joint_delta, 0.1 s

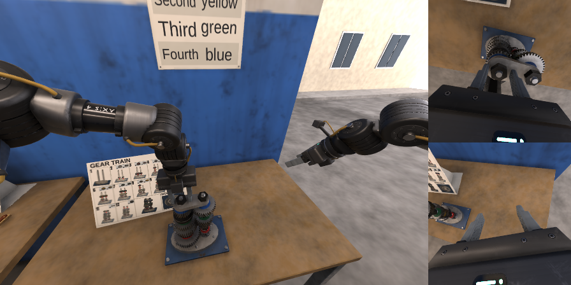R joints 139 76 -122 123 -61 2 -65, 511 -412 1115, 59 26 -76, 40 -92 0, 70. L joints 120 3 -111 101 -65 26 6, 479 27 1043, 0 -1 -100, -3 -100 1, 46. Torso joints 728. Base. Head -11 30. Camera 139 -18 1450, 85 -17 -50, -20 -98 0

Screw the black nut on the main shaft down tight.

R500499500500500500500500 L476506537492454485775500 B500500500
